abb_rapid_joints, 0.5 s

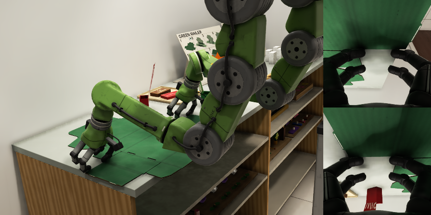R joints 6 -3 20 94 150 104 52, 556 -234 807, 42 0 -91, 0 100 0, 45, tips 18 -31 131, 18 29 130, -18 31 131, -18 -31 131. L joints 6 2 10 100 149 106 51, 555 235 807, 41 0 -91, 0 100 0, 44, tips 18 31 130, 18 -29 130, -18 -30 130, -18 31 130. Torso joints 695. Base. Camera -247 878 1297, 59 -74 -31, -79 -61 -7
T_ROB_R: MoveAbsJ [5.6,-3.2,20.1,93.7,149.8,104.0,52.3], vmax, fine, tool0;
T_ROB_R: g_MoveTo 44.7;
T_ROB_R: Set_thumb [18.4,-31.2,130.6];
T_ROB_R: Set_index [18.4,29.4,130.2];
T_ROB_R: Set_middle [-18.4,30.8,130.5];
T_ROB_R: Set_ring [-18.4,-30.8,130.5];
T_ROB_L: MoveAbsJ [5.8,2.0,10.1,100.0,148.8,106.3,50.9], vmax, fine, tool0;
T_ROB_L: g_MoveTo 44.2;
T_ROB_L: Set_thumb [18.4,31.4,130.4];
T_ROB_L: Set_index [18.4,-28.8,129.7];
T_ROB_L: Set_middle [-18.4,-30.5,130.4];
T_ROB_L: Set_ring [-18.4,30.5,130.4];
Set_torso [694.6];
Set_base [0.0,0.0,0.0];

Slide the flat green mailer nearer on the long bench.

T_ROB_R: MoveAbsJ [7.5,-15.2,21.4,104.4,150.2,104.8,50.2], vmax, fine, tool0;
T_ROB_R: g_MoveTo 51.9;
T_ROB_R: Set_thumb [18.4,-31.6,130.6];
T_ROB_R: Set_index [18.4,35.5,132.4];
T_ROB_R: Set_middle [-18.4,31.1,130.6];
T_ROB_R: Set_ring [-18.4,-31.0,130.6];
T_ROB_L: MoveAbsJ [6.1,-9.5,11.6,111.0,147.9,108.2,49.7], vmax, fine, tool0;
T_ROB_L: g_MoveTo 50.1;
T_ROB_L: Set_index [18.4,-35.0,131.8];
T_ROB_L: Set_middle [-18.4,-30.7,130.5];
T_ROB_L: Set_ring [-18.4,30.8,130.5];
Set_base [0.1,0.0,0.0];
